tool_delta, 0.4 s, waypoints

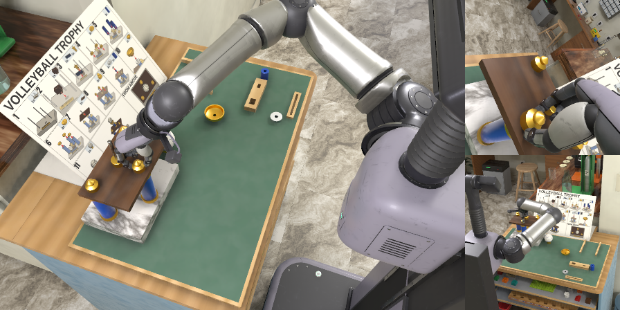R -202 687 446, 0 100 0, -100 0 -4, 10, tips 10 23 104, 14 55 105, 6 36 59, -8 35 53. Base. Camera 866, 0 83 56, 100 1 0

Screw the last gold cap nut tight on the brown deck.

R501499499500500500508t498495500i502505500m500500500r500500500 B500500500
